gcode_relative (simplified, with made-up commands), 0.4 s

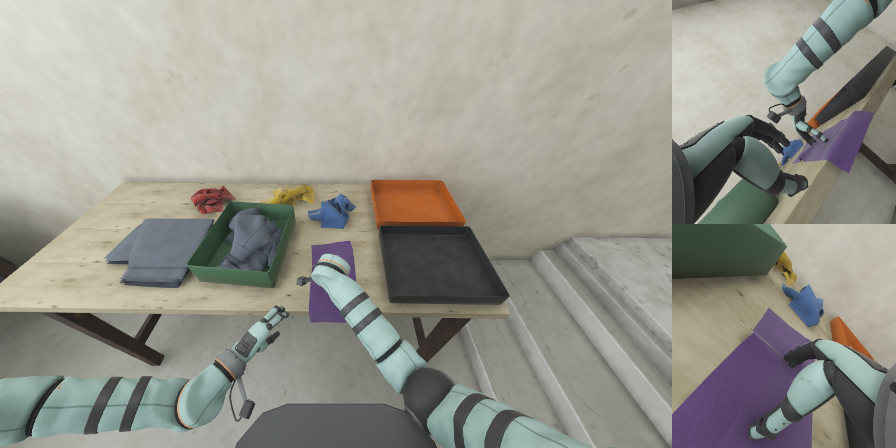R 508 12 811, 2 -1 -100, 99 -11 2, 81, tips 13 -11 102, 18 89 104, 3 88 105. L 338 139 861, 60 -38 -71, -60 37 -71, 44, tips 13 -11 105, 18 -67 106, 3 -68 105. Base. Head 0 40. Camera 115 1 1429, 71 0 -70, 0 -100 0

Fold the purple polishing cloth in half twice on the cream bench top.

T1 G91 G1 X0.0 Y-0.8 Z4.8 A-0.1 B0.1 C-0.4 S57.9
T1 M100 (thumb) -0.2 17.5 1.9
T1 M100 (index) 0.0 -16.6 1.2
T1 M100 (middle) 0.4 -8.4 -0.7
T2 G91 G1 X0.0 Y0.0 Z0.0 A0.0 B0.0 C0.0 S48.6
T2 M100 (thumb) -0.1 2.8 0.0
T2 M100 (index) 0.0 -1.9 0.0
T2 M100 (middle) 0.0 -2.0 0.0
